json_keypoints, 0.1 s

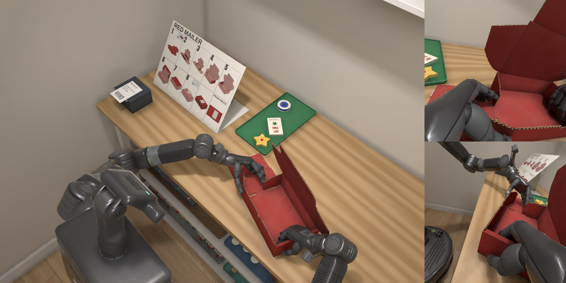R 490 -213 824, -34 18 -92, 25 96 9, 4, tips 16 38 124, 22 57 125, 4 56 124, -12 55 121, -27 75 109. L 581 20 849, -16 -80 -57, -98 19 0, 77, tips 15 3 124, 20 -86 129, 4 -91 125, -13 -95 122, -28 -96 107. Base. Camera -24 -469 2045, 41 48 -78, 75 -66 -1
{"right": {"points": [530.7, -234.5, 934.5, 487.2, -225.0, 822.4, 493.2, -201.7, 824.6], "thumb": [16.3, 37.6, 123.6], "index": [21.8, 57.0, 125.3], "middle": [4.3, 56.5, 124.3], "ring": [-12.4, 54.9, 120.9], "little": [-27.3, 75.4, 109.5]}, "left": {"points": [599.6, 116.0, 918.0, 533.0, 29.0, 849.1, 628.1, 10.3, 849.0], "thumb": [15.0, 3.5, 124.0], "index": [20.1, -86.0, 128.8], "middle": [3.9, -90.7, 125.3], "ring": [-12.7, -95.0, 121.5], "little": [-27.6, -95.8, 106.7]}, "base": [0.0, 0.0, 0.000]}

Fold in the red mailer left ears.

{"right": {"points": [531.0, -234.6, 933.7, 487.5, -222.8, 822.1, 492.5, -203.5, 824.0], "thumb": [17.1, 58.3, 114.8], "index": [20.4, 44.9, 120.4], "middle": [4.3, 53.4, 122.8], "ring": [-12.2, 53.3, 120.1], "little": [-27.1, 75.3, 109.5]}, "left": {"points": [600.0, 115.7, 917.4, 546.3, 26.1, 848.5, 615.7, 12.5, 848.5], "thumb": [15.0, -14.5, 127.0], "index": [21.0, -77.4, 125.5], "middle": [3.8, -82.4, 124.4], "ring": [-12.7, -83.7, 121.5], "little": [-27.6, -84.8, 109.7]}}
